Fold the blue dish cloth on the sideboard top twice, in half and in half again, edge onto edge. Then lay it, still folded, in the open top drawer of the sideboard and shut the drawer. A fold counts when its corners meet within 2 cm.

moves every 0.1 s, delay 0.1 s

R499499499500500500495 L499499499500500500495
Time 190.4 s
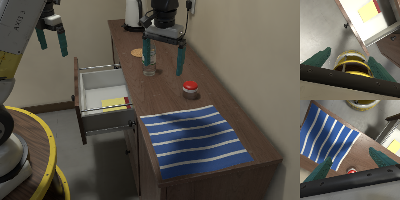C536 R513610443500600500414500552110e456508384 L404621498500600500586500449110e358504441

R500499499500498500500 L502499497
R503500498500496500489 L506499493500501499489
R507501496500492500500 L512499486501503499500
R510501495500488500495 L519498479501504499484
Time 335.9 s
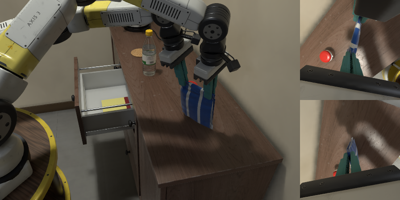C536 R551627425512597521433523430007e459535421 L532627444527596508433524430003e426572446

R496515498 L496515498e499512505
R496513497 L496513498e500512504
R497510497 L497511497
R498507498 L497507499
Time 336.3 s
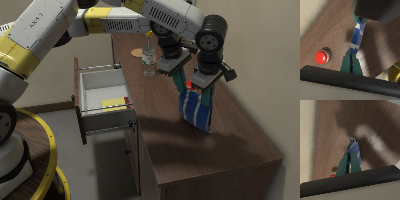C536 R550633425512597521433523430007e459537422 L531633443527596508433524430003e425576448

R498505499 L498504500
L498501500
L498500499
hold
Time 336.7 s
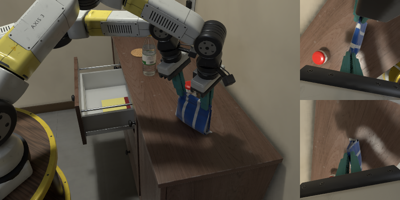C536 R549635424512597521433523430007e460537422 L531635443527596508433524430003e425577449

hold
hold
R499499500
hold
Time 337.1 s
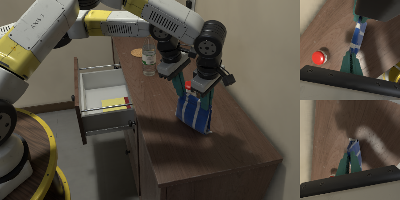C536 R550635424512597521433523430007e460537422 L531635443527596507433524430003e425577449

hold
hold
hold
hold
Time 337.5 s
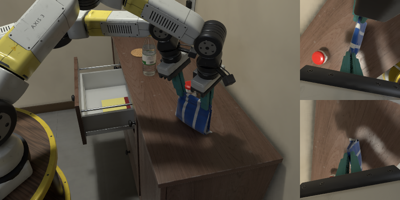C536 R550635425512597521433523430007e460537422 L531635443527596508433524430003e425577449

hold
hold
R500498500 L500499501
R502498501 L502498501
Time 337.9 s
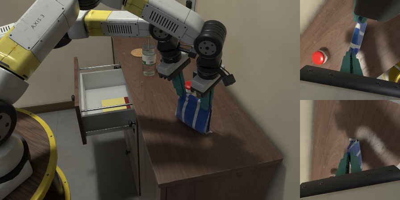C536 R550635425512597521433523430007e460537422 L531635443527596508433525430003e425577448

R503499502 L503498502
R504499503 L504499503
R504499503 L504500503
R503500501 L502500501
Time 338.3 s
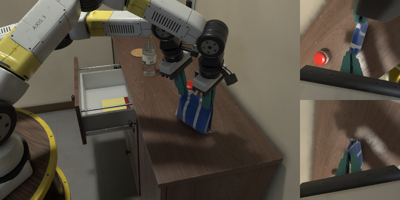C536 R552635426512597521433523430007e461539422 L533635445527596507433524430003e427577445

R499502499 L498502499
R496504497 L495505496
R493507494 L493508494
R490509491 L491510492
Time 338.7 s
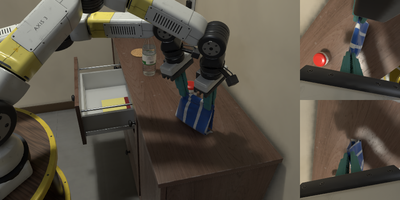C536 R552637425512597521433523430007e461539422 L533637444527596508433525430003e426578447

R489511490 L489511490
R488513490 L487513490
R487514489 L486514488e494510511
R487514488 L486515488
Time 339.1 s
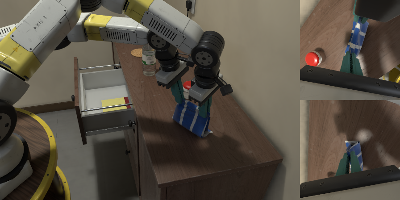C536 R547643421512597521433523430007e461538422 L528643440527596508433525430003e423580453

R487515487e501505503 L487515488
R487515488 L487515489
R487515488 L487515489
R488514489 L487514489
